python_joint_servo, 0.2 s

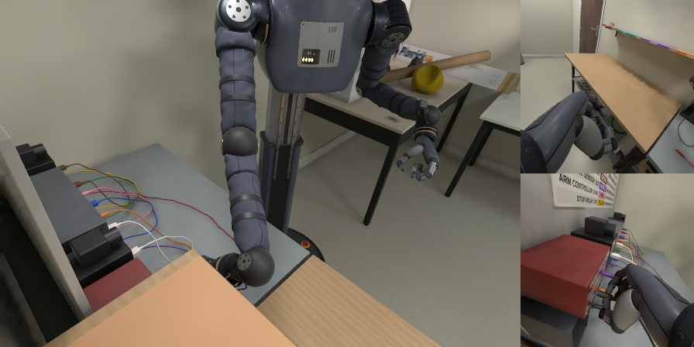R joints 40 4 0 38 -45 -105 151, 536 -423 155, 10 -48 -87, -83 -52 19, 1, tips 17 34 106, 19 56 108, 7 43 68, -10 41 60, -21 40 54. L joints -39 17 23 130 69 -51 13, 336 241 268, 19 -74 -64, -97 -25 0, 11, tips 18 -29 107, 17 -65 108, 6 -43 74, -10 -40 66, -21 -39 59. Torso joints 881. Base. Camera 952 -365 786, -78 21 -59, 22 97 6
right.servo_j([0.695, 0.069, -0.001, 0.666, -0.784, -1.825, 2.627])
right.gripper.move(0.001)
right.move_thumb(0.017, 0.034, 0.106)
right.move_index(0.019, 0.056, 0.108)
right.move_middle(0.007, 0.043, 0.068)
right.move_ring(-0.010, 0.041, 0.060)
right.move_little(-0.021, 0.040, 0.054)
left.servo_j([-0.682, 0.305, 0.399, 2.275, 1.197, -0.883, 0.235])
left.gripper.move(0.011)
left.move_thumb(0.018, -0.029, 0.107)
left.move_index(0.017, -0.065, 0.108)
left.move_middle(0.006, -0.043, 0.074)
left.move_ring(-0.010, -0.040, 0.066)
left.move_little(-0.021, -0.039, 0.059)
torso.move(0.881)
base.move(0.000, 0.000, 0.000)

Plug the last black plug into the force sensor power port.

right.servo_j([0.701, 0.073, 0.001, 0.654, -0.783, -1.817, 2.628])
right.gripper.move(0.000)
right.move_thumb(0.018, 0.037, 0.104)
right.move_index(0.020, 0.052, 0.106)
right.move_middle(0.007, 0.043, 0.067)
right.move_ring(-0.010, 0.042, 0.059)
right.move_little(-0.021, 0.040, 0.053)
left.servo_j([-0.681, 0.305, 0.398, 2.275, 1.195, -0.884, 0.237])
left.move_index(0.017, -0.066, 0.108)
left.move_middle(0.006, -0.044, 0.074)
left.move_ring(-0.010, -0.041, 0.066)
